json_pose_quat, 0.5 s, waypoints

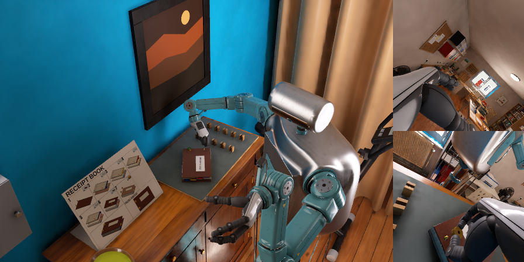R 273 -537 80, 0 0 -100, -26 97 0, 7, tips 18 31 106, 18 62 108, 6 45 62. L 465 408 611, 99 -11 0, -11 -99 0, 96, tips 15 12 123, 21 -106 124, 4 -106 125. Base. Camera 621 1024 1339, -16 -79 -59, -97 22 -3
{"right": {"position": [0.273, -0.537, 0.080], "rotation": [0.001, -0.130, 0.992, -0.002], "gripper": 0.007, "thumb": [0.018, 0.031, 0.106], "index": [0.018, 0.062, 0.108], "middle": [0.006, 0.045, 0.062]}, "left": {"position": [0.465, 0.408, 0.611], "rotation": [0.041, 0.706, -0.040, 0.706], "gripper": 0.096, "thumb": [0.015, 0.012, 0.123], "index": [0.021, -0.106, 0.124], "middle": [0.004, -0.106, 0.125]}, "base": [0.000, 0.000, 0.000]}

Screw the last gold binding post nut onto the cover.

{"right": {"position": [0.270, -0.535, 0.074], "rotation": [-0.002, -0.155, 0.988, -0.001], "gripper": 0.000, "thumb": [0.018, 0.035, 0.104], "index": [0.019, 0.056, 0.105], "middle": [0.006, 0.044, 0.063]}, "base": [0.000, 0.000, -0.001]}
